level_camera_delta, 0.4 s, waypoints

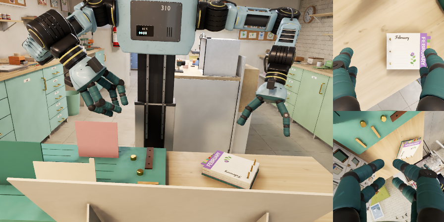R -119 184 542, 61 79 7, 38 -37 85, 13, tips 18 -14 131, 19 15 131, -19 14 131, -19 -14 131. L 306 261 636, -23 91 -36, -84 0 54, 112, tips 18 66 131, 19 -66 131, -19 -66 131, -19 66 131. Base. Camera 441, 1 33 94, 100 -4 0

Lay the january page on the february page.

R419515420481461535499t500500500i500500500m500500500r500500500 L500500500500500500500t500500500i500500500m500500500r500500500 B500500500
